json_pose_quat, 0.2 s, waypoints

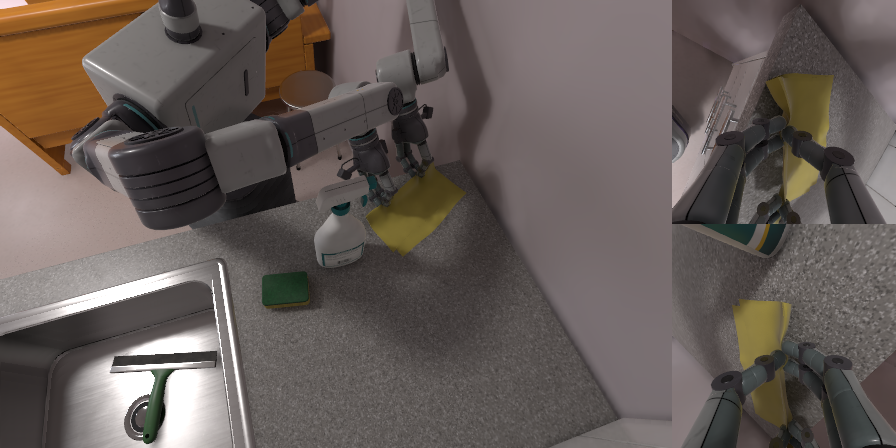R 564 -11 949, 47 -18 -86, -81 30 -50, 0, tips 0 -7 145, 12 5 146, -12 5 146. L 605 104 949, 47 -17 -86, 81 -29 50, 0, tips 0 6 146, 12 -6 147, -12 -7 147. Camera 664 -423 1602, -23 41 -88, 88 47 -1
{"right": {"position": [0.564, -0.011, 0.949], "rotation": [0.148, -0.553, 0.791, -0.216], "gripper": 0.000, "thumb": [0.000, -0.007, 0.145], "index": [0.012, 0.005, 0.146], "middle": [-0.012, 0.005, 0.146]}, "left": {"position": [0.605, 0.104, 0.949], "rotation": [0.214, 0.790, 0.555, 0.148], "gripper": 0.000, "thumb": [0.000, 0.006, 0.146], "index": [0.012, -0.006, 0.147], "middle": [-0.012, -0.007, 0.147]}}

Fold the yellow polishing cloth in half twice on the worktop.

{"right": {"position": [0.556, -0.007, 0.937], "rotation": [0.148, -0.553, 0.791, -0.215], "thumb": [0.000, 0.006, 0.139], "index": [0.012, -0.004, 0.142], "middle": [-0.012, -0.004, 0.142]}, "left": {"position": [0.596, 0.107, 0.937], "rotation": [0.212, 0.790, 0.555, 0.148], "thumb": [0.000, -0.008, 0.139], "index": [0.012, 0.005, 0.142], "middle": [-0.012, 0.002, 0.143]}}
